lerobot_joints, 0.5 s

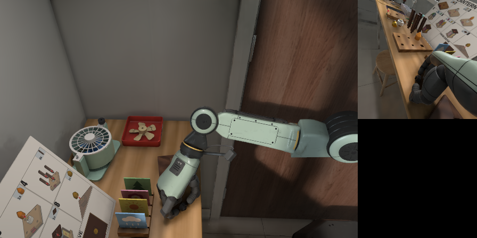R joints 10 37 58 34 -79 -54, 741 10 751, -10 10 -99, 72 69 0, 20, tips 22 29 129, 23 83 131, 8 52 89, -13 49 80. Torso joints 570. Base. Camera 735 410 1426, 3 -76 -65, -100 -4 0
{"j1.pos": 10.5, "j2.pos": 37.3, "j3.pos": 57.5, "j4.pos": 34.4, "j5.pos": -79.2, "j6.pos": -53.5, "grip.pos": 17, "thumb_x.pos": 21.9, "thumb_y.pos": 29.0, "thumb_z.pos": 128.9, "index_x.pos": 22.6, "index_y.pos": 83.2, "index_z.pos": 130.7, "middle_x.pos": 8.1, "middle_y.pos": 52.5, "middle_z.pos": 89.3, "ring_x.pos": -13.3, "ring_y.pos": 48.6, "ring_z.pos": 79.8, "t1.pos": 570.2, "forward.pos": 0.0, "left.pos": 0.0, "turn_left.pos": 0.0}

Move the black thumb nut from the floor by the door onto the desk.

{"j1.pos": 10.5, "j2.pos": 37.2, "j3.pos": 57.6, "j4.pos": 34.3, "j5.pos": -79.1, "j6.pos": -53.5, "grip.pos": 9, "thumb_x.pos": 22.0, "thumb_y.pos": 34.0, "thumb_z.pos": 128.9, "index_x.pos": 23.9, "index_y.pos": 75.2, "index_z.pos": 130.8, "middle_x.pos": 8.1, "middle_y.pos": 52.1, "middle_z.pos": 89.4, "ring_x.pos": -13.3, "ring_y.pos": 48.3, "ring_z.pos": 79.4, "t1.pos": 570.2, "forward.pos": -0.1, "left.pos": 0.0, "turn_left.pos": 0.0}
